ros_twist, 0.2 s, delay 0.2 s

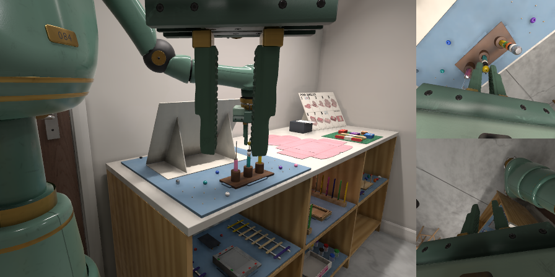R 417 -168 1102, 0 0 -100, -100 -8 0, 26. L 422 476 945, 1 11 -99, 100 -8 1, 14. Base. Camera 430 -345 1142, -18 96 -23, 98 18 0

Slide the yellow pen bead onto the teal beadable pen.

right_twist: {linear: {x: 0.000, y: 0.000, z: 0.000}, angular: {x: 0.00, y: 0.00, z: 0.00}}
right_gripper: {position: 0.026}
left_twist: {linear: {x: 0.002, y: 0.004, z: -0.025}, angular: {x: 0.00, y: 0.00, z: 0.00}}
left_gripper: {position: 0.011}
cmd_vel: {linear: {x: 0.000, y: 0.000}, angular: {z: 0.00}}
